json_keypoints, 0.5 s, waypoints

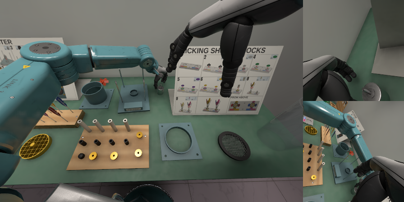R 396 -35 303, 0 0 -100, 52 85 0, 96, tips 15 -12 123, 21 106 124, 4 106 125. L 683 63 38, 0 0 -100, -89 45 0, 60, tips 15 -10 124, 21 -84 125, 4 -84 125. Base. Head 12 49. Camera 214 16 424, 64 13 -76, 21 -98 0
{"right": {"points": [396.2, -34.8, 423.0, 366.1, -84.5, 303.1, 426.8, 14.3, 303.0], "thumb": [15.0, -11.9, 123.1], "index": [21.2, 105.6, 124.2], "middle": [4.1, 106.2, 125.3]}, "left": {"points": [683.8, 62.8, 157.8, 647.9, 80.7, 37.9, 719.1, 44.7, 37.8], "thumb": [15.0, -9.5, 124.2], "index": [21.1, -84.3, 125.3], "middle": [4.2, -84.3, 125.1]}, "base": [0.0, 0.0, 0.000], "head": [0.207, 0.858]}

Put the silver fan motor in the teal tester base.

{"right": {"points": [396.0, -34.8, 423.0, 366.0, -84.6, 303.0, 426.6, 14.3, 302.9]}, "left": {"points": [659.7, 73.1, 165.5, 625.6, 93.7, 45.5, 693.7, 52.3, 45.5], "thumb": [15.6, -9.8, 124.2], "index": [21.0, -84.7, 125.5], "middle": [4.2, -84.8, 125.4]}}
